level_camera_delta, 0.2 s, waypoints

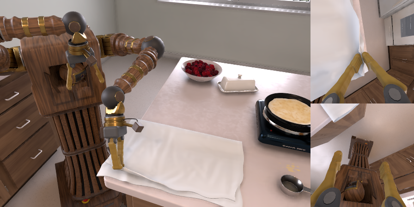R -250 419 716, 0 100 0, -90 0 -43, 100. L -109 565 464, 9 80 -59, -19 -57 -80, 2. Camera 1514, 1 58 81, 100 -1 0

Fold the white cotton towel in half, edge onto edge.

R500500500500500500500 L503480502
